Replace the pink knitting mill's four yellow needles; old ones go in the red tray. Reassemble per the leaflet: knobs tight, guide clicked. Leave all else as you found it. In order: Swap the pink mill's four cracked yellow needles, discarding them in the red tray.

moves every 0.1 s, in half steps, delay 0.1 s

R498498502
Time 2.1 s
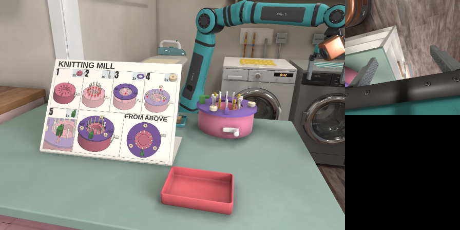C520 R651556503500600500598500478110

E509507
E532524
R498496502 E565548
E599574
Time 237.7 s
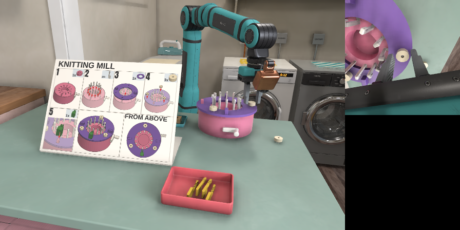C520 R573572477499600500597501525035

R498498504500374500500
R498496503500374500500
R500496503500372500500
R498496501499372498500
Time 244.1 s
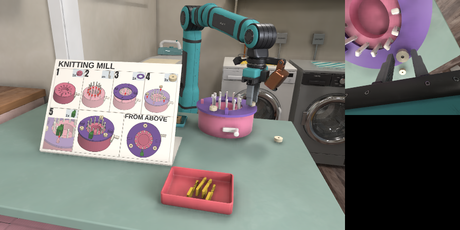C520 R573572478500600500557500582035

R498498501500372500500
R499498502499374498500
R498500502500390498500
R498500502500414500500
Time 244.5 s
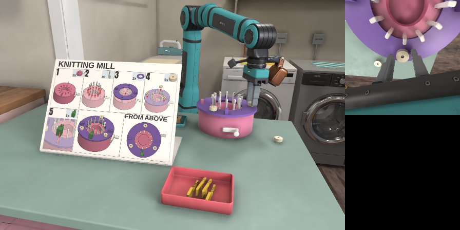C520 R573572478500600500479500598035

R499500502500448500500
R499500502500476500500
hold
hold
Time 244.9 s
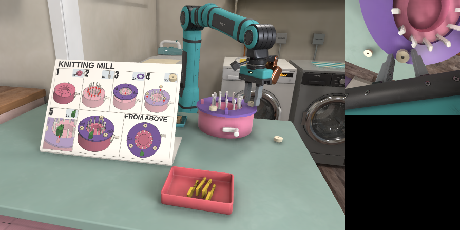C520 R573573478500600500449500586035

hold
R498498503500500500465
hold
hold
hold
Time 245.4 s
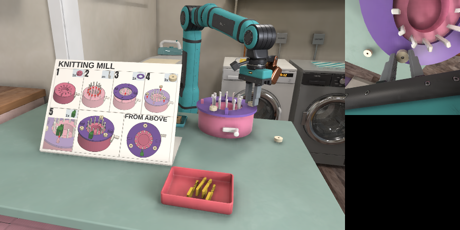C520 R573573478500600500449500586025

R499496502500514500500
R501496503500556500500
R501496503500596500500
R499496502500620500500
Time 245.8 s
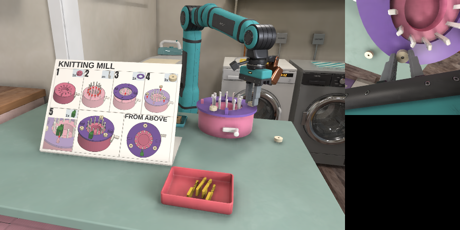C520 R573573478500600500460500592024

R500496502500626500500
R500496502500628500500
R500496502500628500500
R499496503500628500500
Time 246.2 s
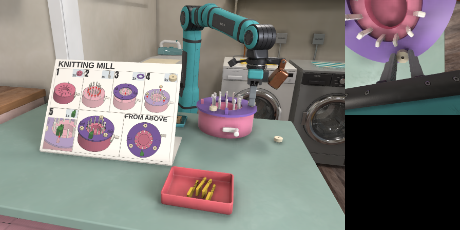C520 R573573478500600500537500593024

R498496501500628500500
R499496501500628500500
R499498502500628500500
R499498502499628502500
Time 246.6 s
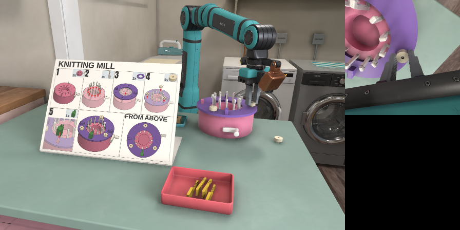C520 R573573478500600501593500536024

R498498500500626502500
R498496500498626500500
R498496500498628500500
R498496501498628501500
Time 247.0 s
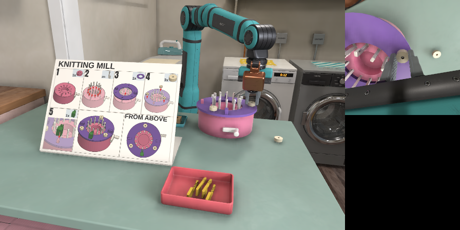C520 R573573478501600500590500457024

R497496500500628500500
R496496502500628500500
R496496503500628500500
R497496503500626500500
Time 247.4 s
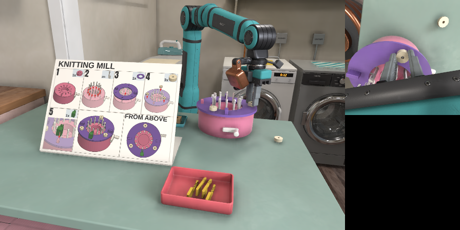C520 R573573478501600500529500404024

R496496504502626502500
R496496502502628502500
R497496503503620501500
R498496504500598500500
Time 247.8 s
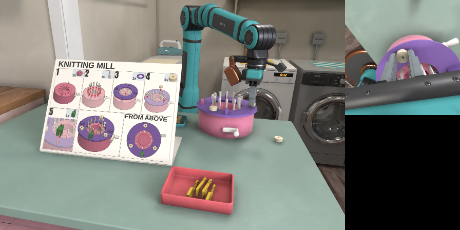C520 R573573478500600499450500413024

R497496503500570500500
R496496505500538500500
R497496505500516500514
R497496505500502500511
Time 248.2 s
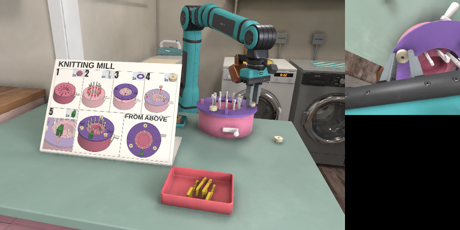C520 R573573478500600499414500449024

hold
R499498502
R499498502502486501500
R499496502500446500500
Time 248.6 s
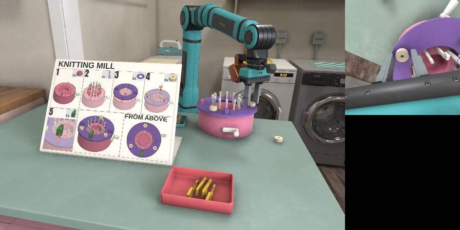C520 R573573478500600499414500450035

R499492502500404500500
R499492502500380500500
R499496501500372500500
R498498501500372500500
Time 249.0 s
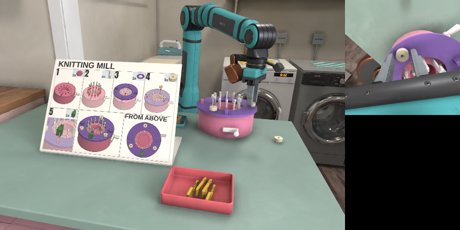C520 R573572478500600500440500420035

R499498503500372500500
R498496502500374500500
R498498504498372500500
R498498501498372499500
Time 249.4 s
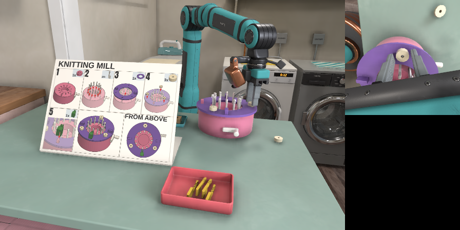C520 R573572478500600501528501404035

R498498504498372499500
R500496503500374500500
R500496503500374500500
R499496503500372500500
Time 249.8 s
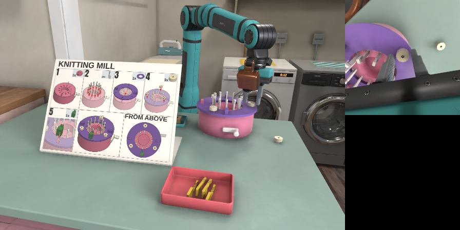C520 R573572477500600500589500455035

R498498501500372500500
R498498502500372498500
R498498502500374498500
R499496504500374500500
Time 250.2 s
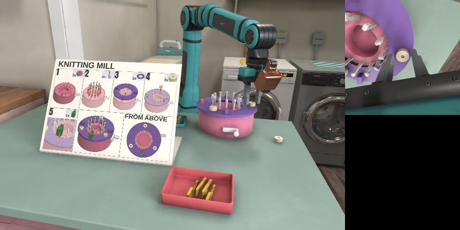C520 R573572477500600500597500525035

R499496502500372500500
R500496503500372500500
R498498501500372500500
R499498503500374500500
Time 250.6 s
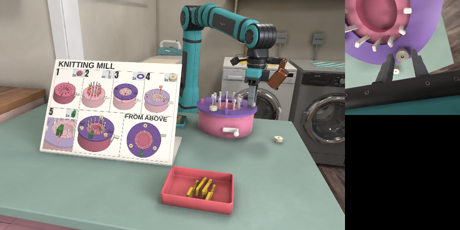C520 R573572478500600500548500588035

R498498502500380500500
R498500502500402500500
R498502502500430498500
R497502503501462498500
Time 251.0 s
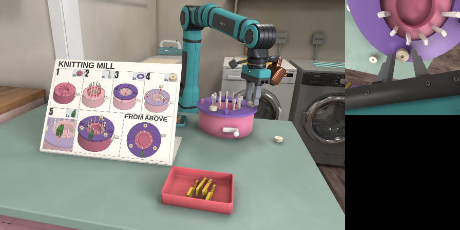C520 R573572478500600500471500596035

R498500504
hold
hold
hold
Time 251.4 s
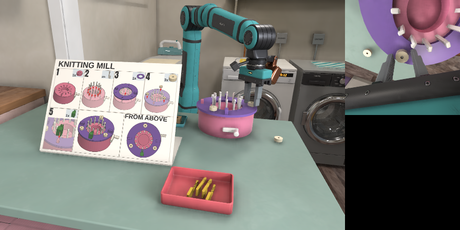C520 R573573478500600500449500586035

R499496502500502500465
hold
hold
hold
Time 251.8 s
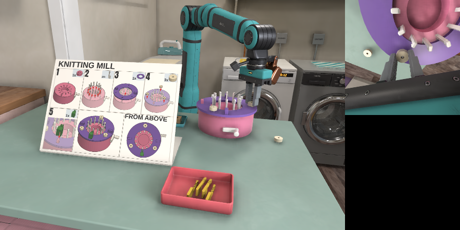C520 R573573478500600500450500586024

R499496502500512500500
R499496502500554500500
R499496502500596500500
R499496502500622500500
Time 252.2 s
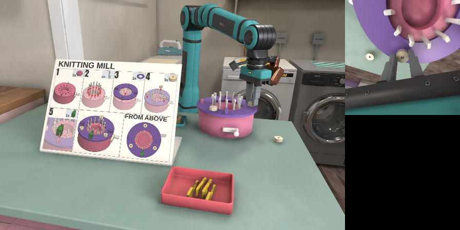C520 R573573478500600500468500595024

R498496501500628500500
R498496502500628500500
R498496502500628500500
R498496501500628500500
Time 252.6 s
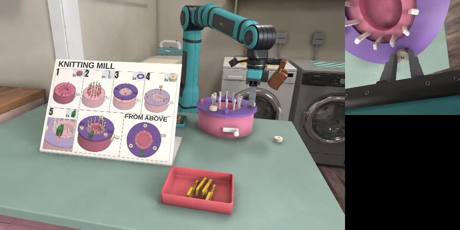C520 R573573478500600500547500588024

R498496501500628500500
R499496501500628500500
R499496502500630500500
R499496502500630500500
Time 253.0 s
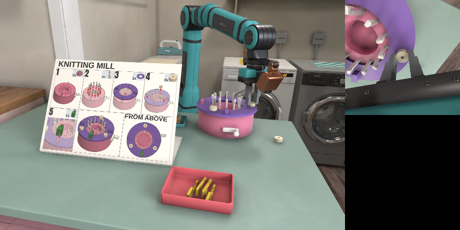C520 R573573478500600500597500525024

R498496502500628500500
R498496502500628500500
R499496502500628500500
R498496501500628500500
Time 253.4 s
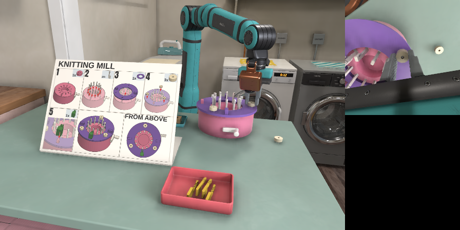C520 R573573478501600500589499454024

R498496501500622500500
R499496502502604501500
R497496501502584501500
R497496501500572500500
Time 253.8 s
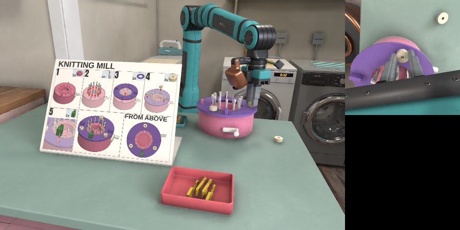C520 R573573478500600500525500403024

R498496502500570500500
R498496502500570500500
R498496502500568500500
R498496502500568500500
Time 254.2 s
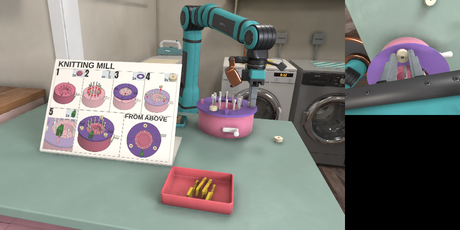C520 R573573478500600500481500402024

R499496502500562500500
R499496503500542500500
hold
hold
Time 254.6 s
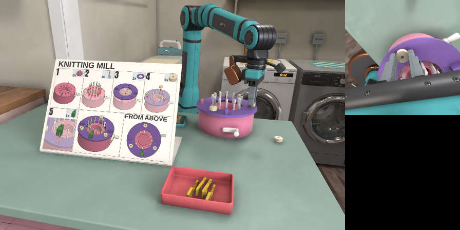C520 R573573478500600500452500413024

hold
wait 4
R498494504500502500514
R498494504500502500508
hold
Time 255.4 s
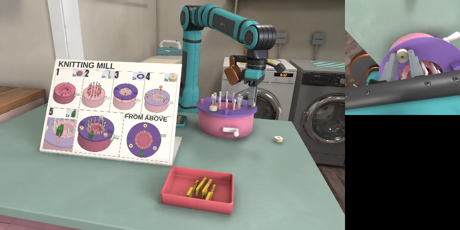C520 R573573478500600500450500414030

R498498501
R498496501
R498484501
R502472499500494500500
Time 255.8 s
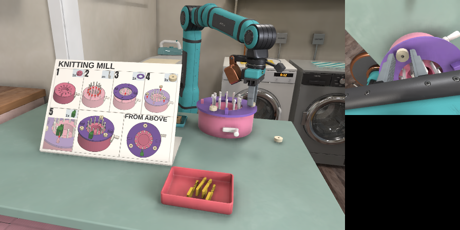C520 R573573478500600500449500414032

R510466489500476500500
R519468477500454500500
R528480463500428500500
R535494453500408500500
